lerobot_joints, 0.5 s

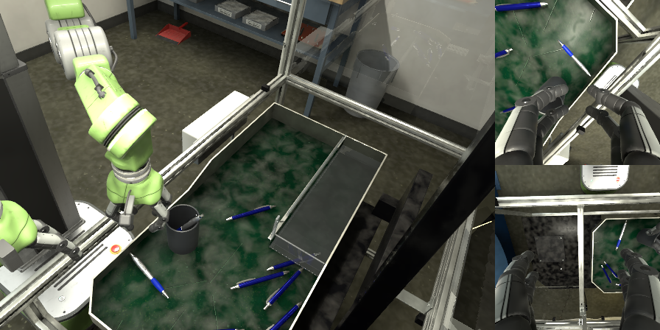R joints 9 26 90 3 105 165 6, 573 -276 1108, 0 0 -100, 0 100 0, 126, tips 18 -74 147, 18 74 147, -18 74 147, -18 -74 147. L joints -28 27 68 10 52 -140 115, 552 -44 990, -5 7 -100, -83 -55 0, 28, tips 18 22 147, 18 -22 147, -18 -22 147, -18 22 146. Torso joints 710. Camera 906 -329 1593, -32 63 -71, 83 54 11
{"right_j1.pos": 9.0, "right_j2.pos": 25.6, "right_j3.pos": 89.6, "right_j4.pos": 3.1, "right_j5.pos": 105.2, "right_j6.pos": 164.6, "right_j7.pos": 6.2, "right_grip.pos": 100, "right_thumb_x.pos": 18.4, "right_thumb_y.pos": -73.8, "right_thumb_z.pos": 146.7, "right_index_x.pos": 18.4, "right_index_y.pos": 73.6, "right_index_z.pos": 146.7, "right_middle_x.pos": -18.4, "right_middle_y.pos": 73.6, "right_middle_z.pos": 146.7, "right_ring_x.pos": -18.4, "right_ring_y.pos": -73.6, "right_ring_z.pos": 146.7, "left_j1.pos": -28.3, "left_j2.pos": 27.2, "left_j3.pos": 68.0, "left_j4.pos": 9.9, "left_j5.pos": 51.7, "left_j6.pos": -140.3, "left_j7.pos": 115.4, "left_grip.pos": 22, "left_thumb_x.pos": 18.5, "left_thumb_y.pos": 21.9, "left_thumb_z.pos": 146.6, "left_index_x.pos": 18.4, "left_index_y.pos": -22.0, "left_index_z.pos": 146.6, "left_middle_x.pos": -18.4, "left_middle_y.pos": -21.9, "left_middle_z.pos": 146.7, "left_ring_x.pos": -18.4, "left_ring_y.pos": 21.5, "left_ring_z.pos": 146.4, "t1.pos": 710.3}

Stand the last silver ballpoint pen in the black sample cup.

{"right_j1.pos": 9.0, "right_j2.pos": 25.6, "right_j3.pos": 89.5, "right_j4.pos": 3.2, "right_j5.pos": 105.2, "right_j6.pos": 164.5, "right_j7.pos": 6.2, "right_grip.pos": 100, "right_thumb_x.pos": 18.4, "right_thumb_y.pos": -73.8, "right_thumb_z.pos": 146.7, "right_index_x.pos": 18.4, "right_index_y.pos": 73.6, "right_index_z.pos": 146.7, "right_middle_x.pos": -18.4, "right_middle_y.pos": 73.6, "right_middle_z.pos": 146.7, "right_ring_x.pos": -18.4, "right_ring_y.pos": -73.6, "right_ring_z.pos": 146.7, "left_j1.pos": -28.3, "left_j2.pos": 22.9, "left_j3.pos": 71.2, "left_j4.pos": 9.4, "left_j5.pos": 48.4, "left_j6.pos": -132.0, "left_j7.pos": 129.7, "left_grip.pos": 22, "left_thumb_x.pos": 18.4, "left_thumb_y.pos": 22.3, "left_thumb_z.pos": 146.5, "left_index_x.pos": 18.4, "left_index_y.pos": -22.0, "left_index_z.pos": 146.6, "left_middle_x.pos": -18.4, "left_middle_y.pos": -21.5, "left_middle_z.pos": 146.0, "left_ring_x.pos": -18.4, "left_ring_y.pos": 21.4, "left_ring_z.pos": 145.9, "t1.pos": 710.3}
